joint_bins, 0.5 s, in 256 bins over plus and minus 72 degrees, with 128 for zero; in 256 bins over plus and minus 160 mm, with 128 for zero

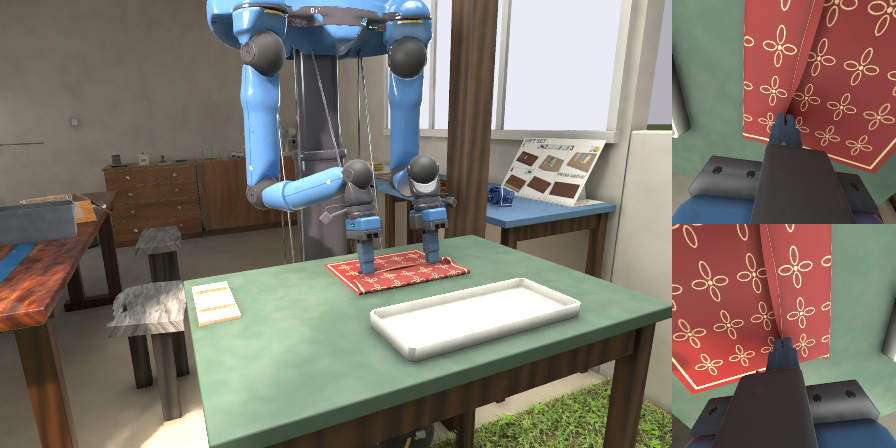R joints -32 -11 119 -7 -98 -60, 364 -69 31, 21 0 -98, 98 0 21, 2. L joints -23 -13 121 -5 -97 -68, 372 111 33, 21 1 -98, -98 1 -21, 2. Torso joints 686. Base. Camera 1209 -494 377, -90 37 -24, 39 92 -3

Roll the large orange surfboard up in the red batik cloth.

128 128 128 128 128 128 37 128 128 128 128 128 128 37 128 128 128 128
